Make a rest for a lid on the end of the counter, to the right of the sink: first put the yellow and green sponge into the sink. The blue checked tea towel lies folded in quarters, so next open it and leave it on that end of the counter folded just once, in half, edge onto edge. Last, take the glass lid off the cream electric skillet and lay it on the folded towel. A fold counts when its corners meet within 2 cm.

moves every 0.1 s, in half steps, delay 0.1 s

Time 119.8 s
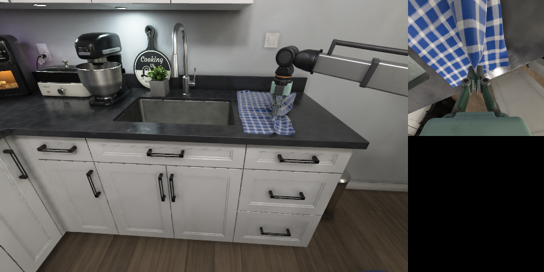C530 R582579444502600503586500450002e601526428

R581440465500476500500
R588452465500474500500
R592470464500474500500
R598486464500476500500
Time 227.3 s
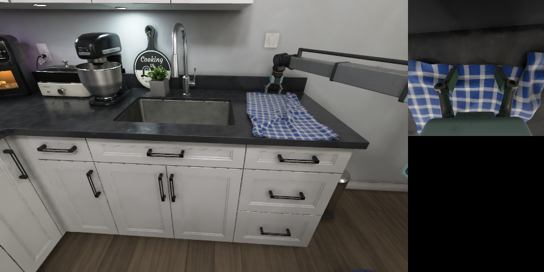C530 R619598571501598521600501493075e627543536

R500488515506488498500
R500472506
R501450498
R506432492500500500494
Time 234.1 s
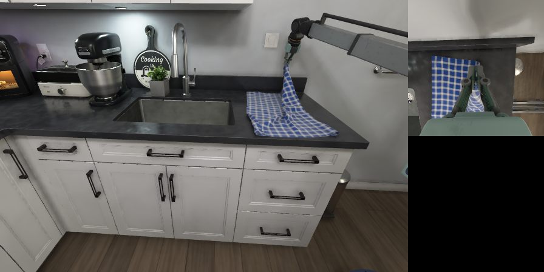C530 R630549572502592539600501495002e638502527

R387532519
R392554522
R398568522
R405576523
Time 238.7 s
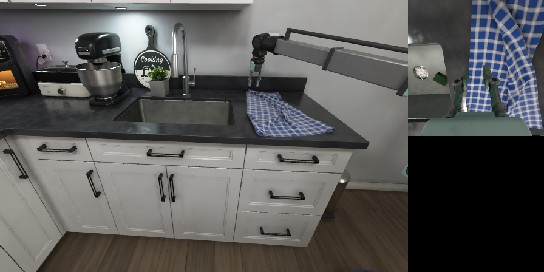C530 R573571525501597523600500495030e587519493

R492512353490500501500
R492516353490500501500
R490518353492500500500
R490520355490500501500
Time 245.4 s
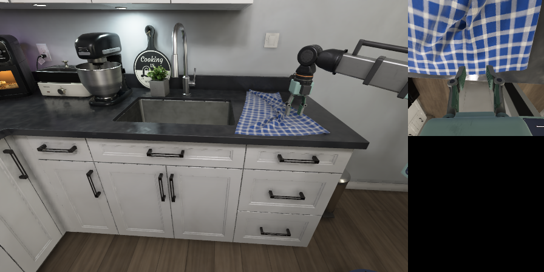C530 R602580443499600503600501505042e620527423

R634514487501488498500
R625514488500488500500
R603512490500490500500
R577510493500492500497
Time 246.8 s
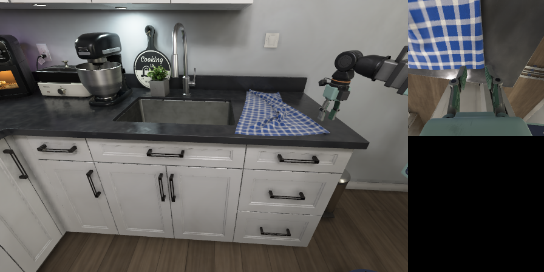C530 R634584439499600504599500515039e649530417

R515554487500494500495
R513554488
R510548491
R505538496500498500500
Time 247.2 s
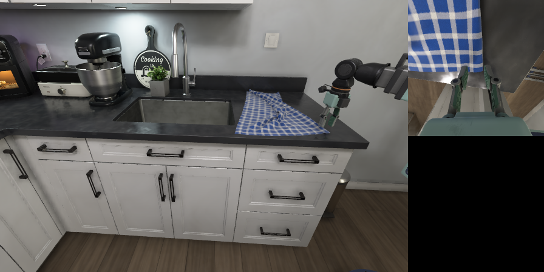C530 R636592438499600504598500518034e651537416

R502532499
R500520500
R500512500
hold
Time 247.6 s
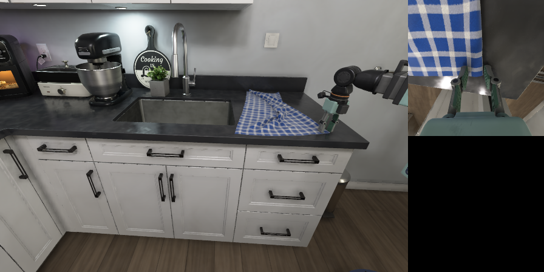C530 R636597437499600504598501519034e651541415

hold
R498506501499500498491
R496504499499500498483
R494504500
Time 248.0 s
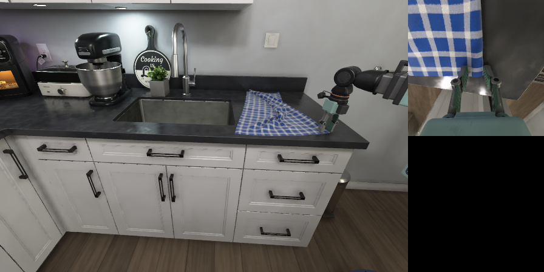C530 R636597437498600503598501519034e652541415

R493504498499500498490
R494506500499500498490
R491506498499500498491
R491508498500500500491
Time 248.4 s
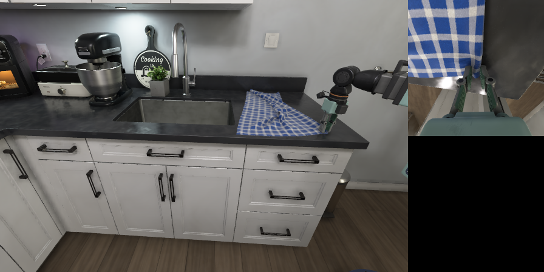C530 R635597437499600503598501519017e651541415

R493508498502500499494
hold
hold
R498506501499500498495
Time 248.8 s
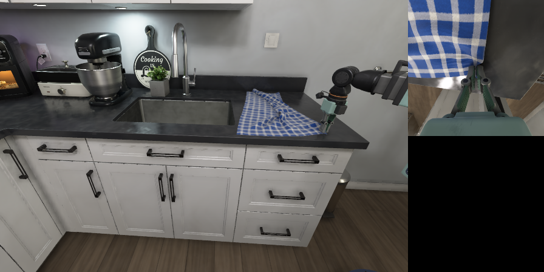C530 R634597437499600504598500519003e650541415

hold
R496496501
R496482501
R496464501
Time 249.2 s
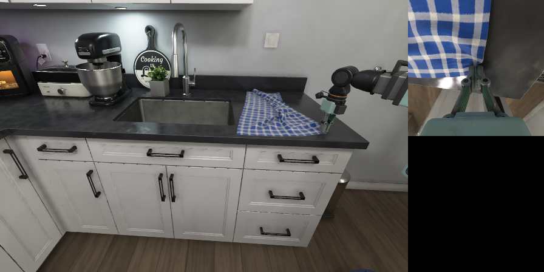C530 R634597437499600504598500519002e649541415

R496448501
R496446501
R496456501
R498472501
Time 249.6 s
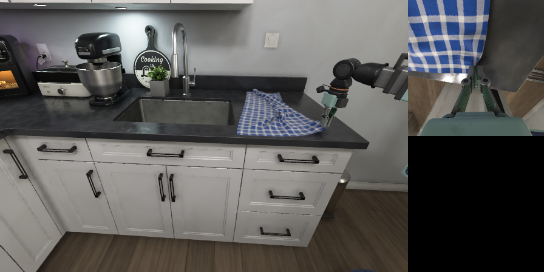C530 R633589437499600504598500519002e648536415

hold
hold
hold
hold
R492484502500502500500
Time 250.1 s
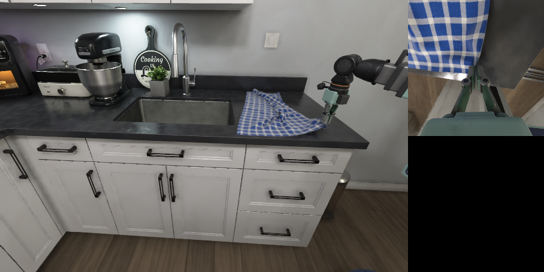C530 R633587437500600504598500519002e648533415

R481464505500504500500
R467434509500508500500
R453414511500510500500
R439400513500512500500
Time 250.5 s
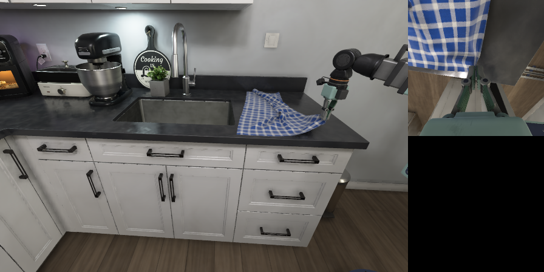C530 R630580438500600504599500516002e646529416

R429398514500512500500
R416406511500514500500
R403416511498514501500
R392430508498514501500
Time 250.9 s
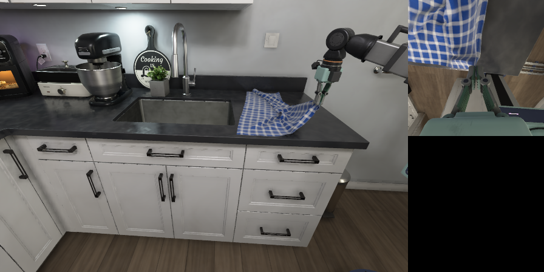C530 R618564440500600504600500509002e636516419

R384440508498514501500
R379456505500514500500
R376468502500514500500
R372490497501514502500
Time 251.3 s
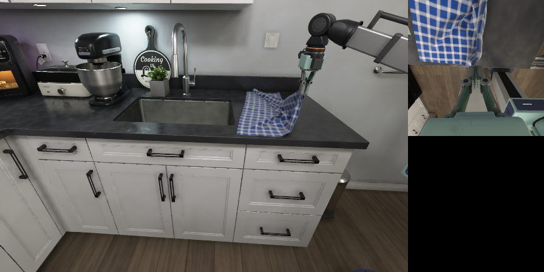C530 R600555441501600503600499502002e619506423

R373508492501514502500
R376530489501514502500
R380546488500514500500
R388560486500512500500
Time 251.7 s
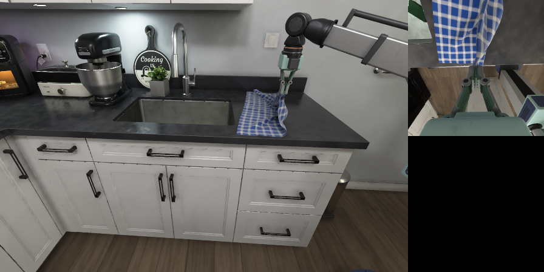C530 R579556440501600504600500494002e600505423

R398568483500510500500
R410574482501508502500
R422578481
R432582482
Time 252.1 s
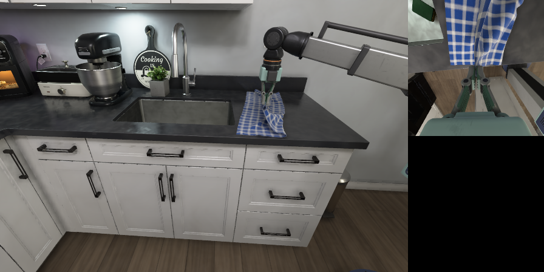C530 R563567438501600504599499488002e584514422

R441584481
R454576484
R463560486
R476538490
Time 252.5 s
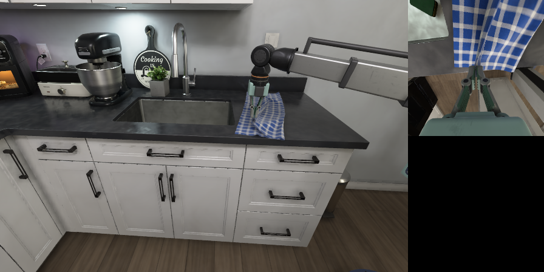C530 R553580435501600504599500487002e575525420

hold
hold
hold
hold
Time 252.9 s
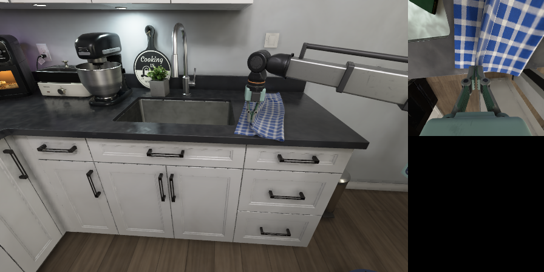C530 R551584434500600504599500488002e572529419

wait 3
R495508497500506500500
R487518491500512500500
R480532487500520500500
R474540482500524500500
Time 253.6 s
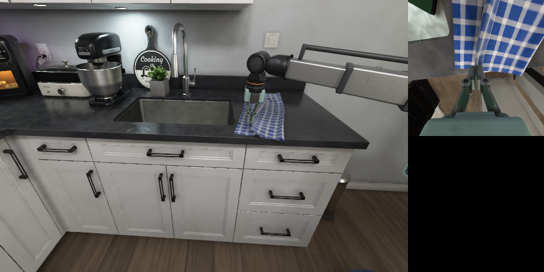C530 R550585433501600504599500484002e572530419

R477544484500520500500
R482542488500512500522
R490530494
R495514497500502500540
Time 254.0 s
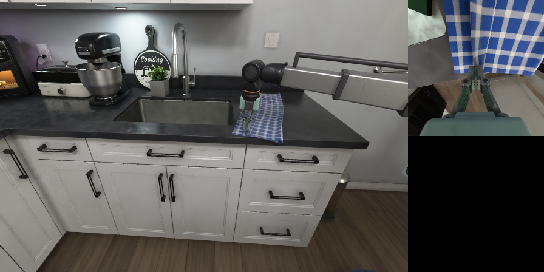C530 R547592431501600504597500474002e568536417

R501506498500500500540
R506506498500500500540
R508512500500500500540
R506514500500500500540
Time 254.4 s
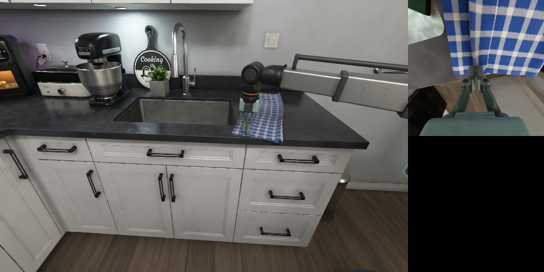C530 R547594431501600504597500474005e568538416

R504512499500500500540
R502506499500500500540
R502502499500500500538
hold
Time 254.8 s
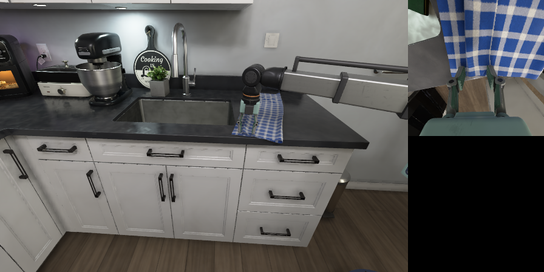C530 R547595431501600504597500474054e568539416

hold
hold
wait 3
R506504513500502500500
R509508524500504500497
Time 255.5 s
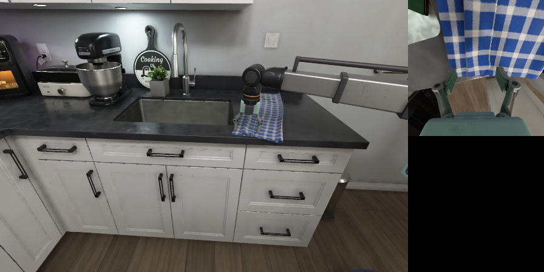C530 R547595431501600504597500474080e569539416

R504514528
R491516521500502500488
R471512514
R452504515500500500491
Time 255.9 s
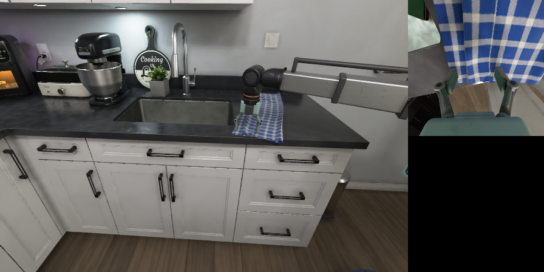C530 R548597434501600504596500472069e569541419

R439496519
R433494519500500500490
R433492519500500500492
R438486517
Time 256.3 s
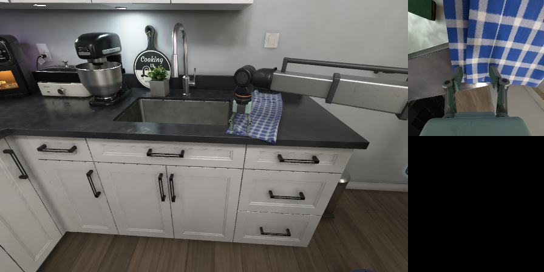C530 R540597437501600503596500472050e561541423

R454464515
R476440511
R505426519
R532430533501500502504
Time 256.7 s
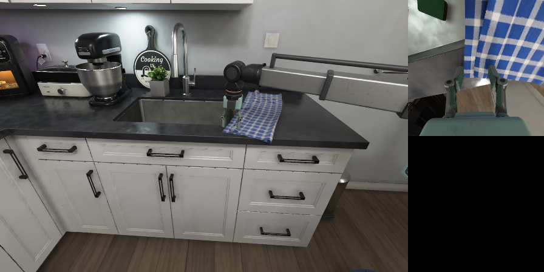C530 R531593440502600503596500472052e552537425

R563446555
R588462569500500500503
R600474576
R600480574
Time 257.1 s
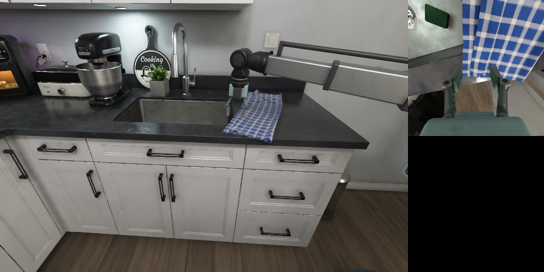C530 R539583447501600504596500472059e560528431

R584486562
R563488547500500500500
R535492528
R516496514
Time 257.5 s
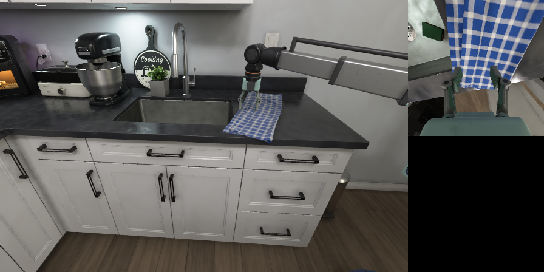C530 R554580457501600503596500472059e573526440

hold
hold
R511506487500504500495
R520514469500508500482
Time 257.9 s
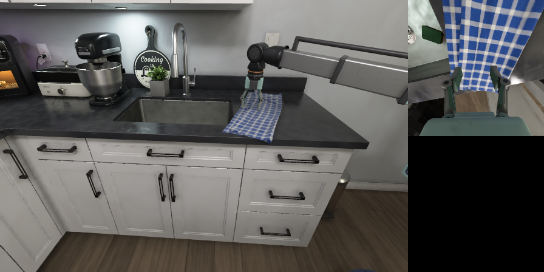C530 R556579459501600503596500472059e575525442

R538526442500512500500
R551536421500516500478
R559544408500520500500
R561550406500522500494
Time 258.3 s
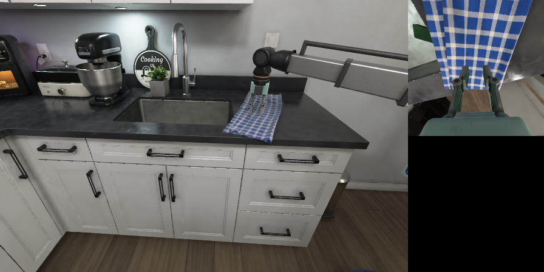C530 R562583450501600503594500466028e580528435

R551556423500518500500
R535560447500512500500
R519556470
R507546488
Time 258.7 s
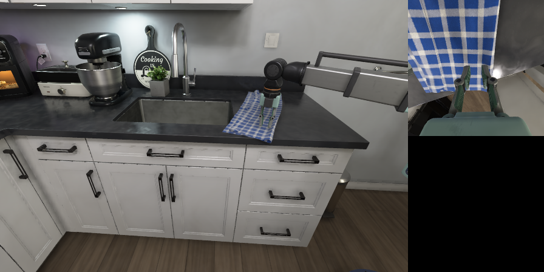C530 R570593438501600504590500457024e589536422

R503528495
R504516499
R516506498500496500500
R532504495500492500500
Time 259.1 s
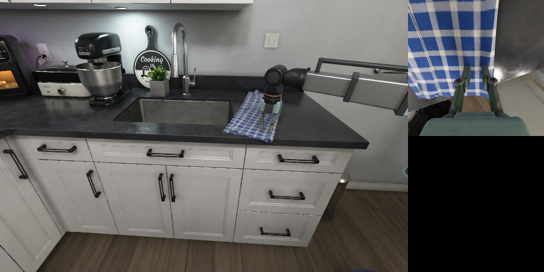C530 R570597437501600503590500456024e590541420

R549504490500486500500
R563504486500484500500
R569504487500482500500
R571504488499480498500
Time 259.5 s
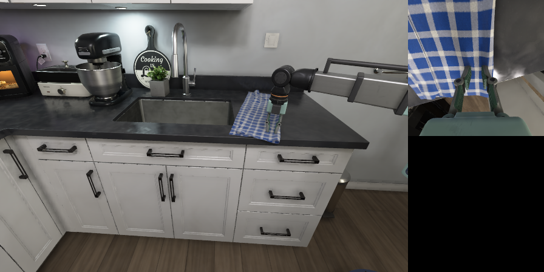C530 R578597435501600504593501463023e596541419

R574504490499480498500
R573504492499480498500
R567504494500482500500
R557502494500484500500
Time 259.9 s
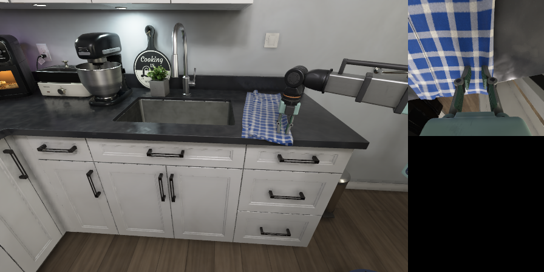C530 R589597434501600503596500473024e607541416

R539486497500488500500
R520466498
R498442501
R477430500499500498505
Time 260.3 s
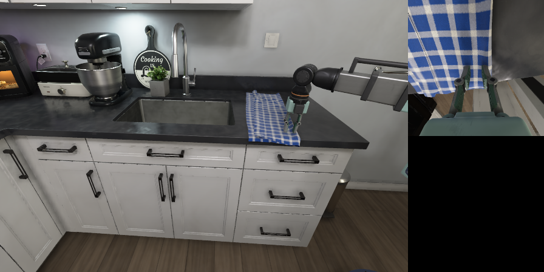C530 R595594433500600503598501479024e614539415

R442438500
R407454501499500498510
R382470500
R376482502500500500500
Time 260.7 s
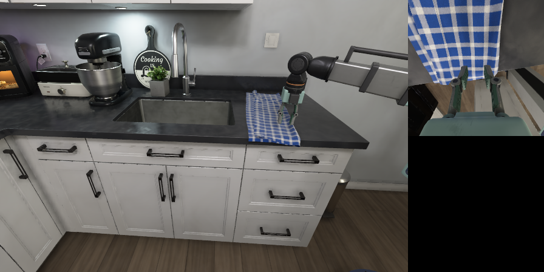C530 R585585433501600503598500479034e607531416

R394488501
R419492500
R452496501
R477498500501500502503
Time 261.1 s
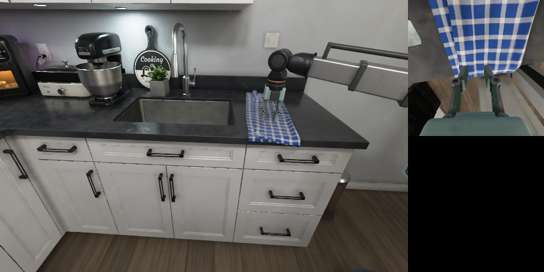C530 R569582433501600503598500479034e590528417

R492500500
hold
hold
hold
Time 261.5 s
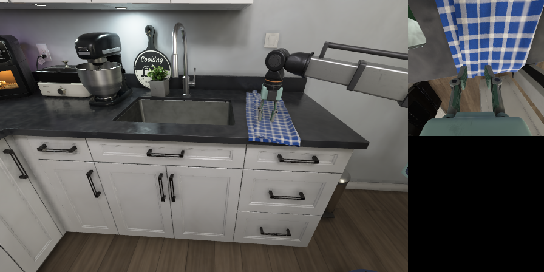C530 R567582433500600504598500479037e587528418

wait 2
R496516495499498498511
R491532490499496498531
R484554486
R481564485499494498533
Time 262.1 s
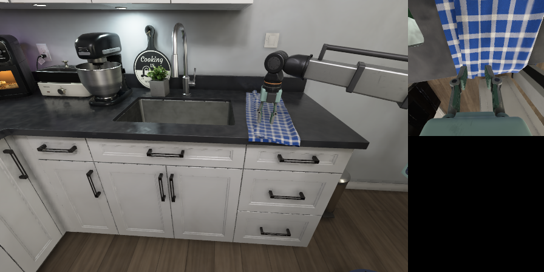C530 R566585432501600503598500480037e587530417

R484562488
R489554491
R495544495
R499536498
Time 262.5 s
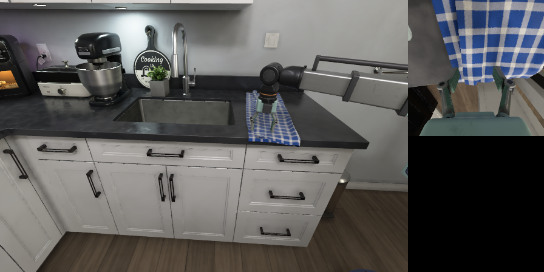C530 R564595431502600503598499482070e584538416

R500524500
R502514499500500500508
R504508499500502500500
R508510498500504500517
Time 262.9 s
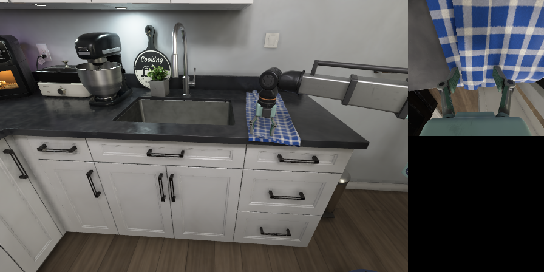C530 R564598430501600503598499482072e584542415

R509508495500508500500
R513508494500508500508
R513508494500508500500
R513510494500508500500
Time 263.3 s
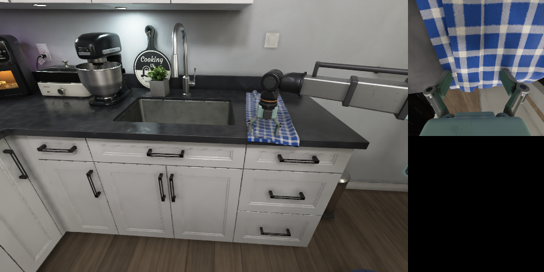C530 R565600430502600503598499479096e585543415

hold
hold
R502490499
R502474499
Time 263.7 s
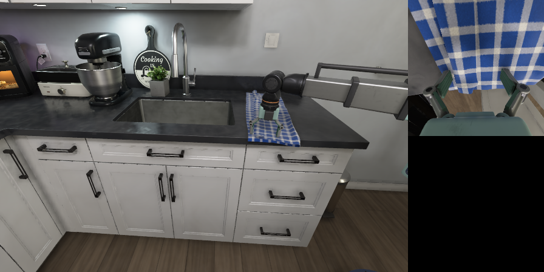C530 R566601429501600503597500476096e587544414

R502452501
R507434504500500500461
R522428511500496500500
R536432517500490500460
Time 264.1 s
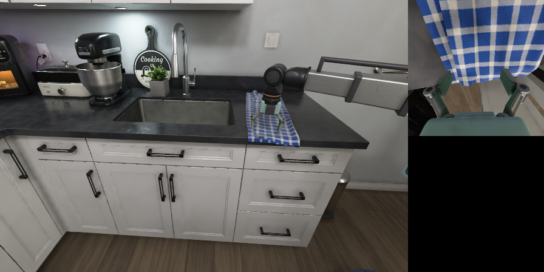C530 R567593430501600503597499476096e587539414

R543446519501488502500
R538462518501490502460
R524478512501494502480
R512490507500496500500
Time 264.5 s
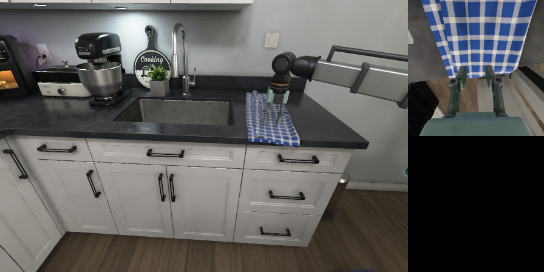C530 R573584432500600503598500481036e593531416

hold
hold
hold
R498512507
R496526514501502502494
